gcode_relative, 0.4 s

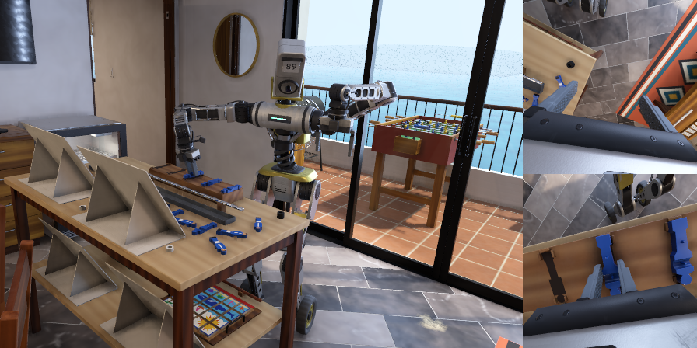R 349 -313 76, -29 7 -96, 25 97 0, 27. L 410 349 289, 0 0 -100, 0 100 0, 110. Base. Camera 1815 716 610, -87 -40 -29, -43 90 5

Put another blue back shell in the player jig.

T1 G91 G1 X0.5 Y0.7 Z-7.4 A0.0 B0.0 C0.0 S16.9
